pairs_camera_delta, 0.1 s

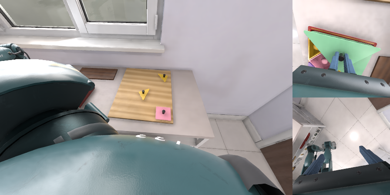R 461 236 84, 0 64 77, 77 49 -41, 110. L -585 -61 616, -1 64 76, 20 -75 63, 17. Base. Head 40 50. Camera 525, 0 -64 -77

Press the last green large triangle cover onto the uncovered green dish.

R: position x=+0 y=+0 z=+0 | L: position x=-1 y=+4 z=+7 rotation rx=+0.0 ry=-0.1 rz=+0.1 grip=-17 | base forward=+0 left=+0 turn_left=+0.0
